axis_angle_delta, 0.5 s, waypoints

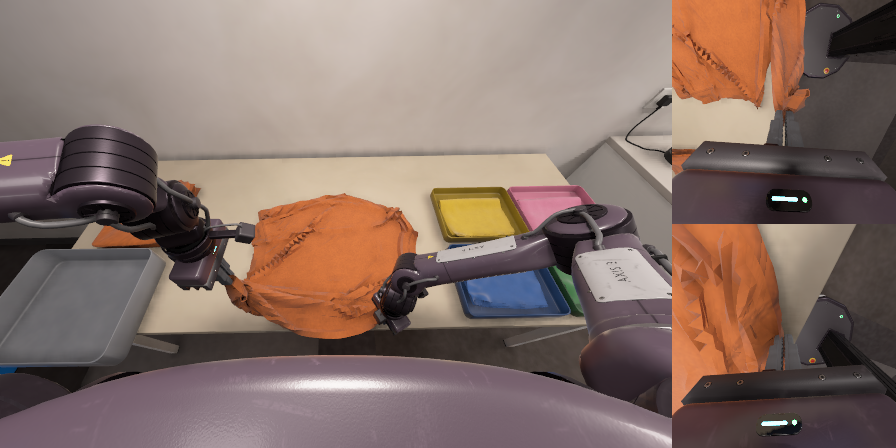R 306 -157 24, 0 0 -100, -88 -47 0, 3. L 312 206 345, -3 -2 -100, -100 2 3, 3. Base. Head 0 55. Camera 127 -15 793, 57 1 -82, 0 -100 -1

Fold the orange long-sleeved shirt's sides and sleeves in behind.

right position: -2.4 -4.0 2.6; rotation: 0.04 -0.01 1.00 8.3; gripper: 0.5
left position: -0.3 -0.9 0.2; rotation: -0.46 0.54 0.71 6.9; gripper: 0.0
base: 0.0 0.0 0.0
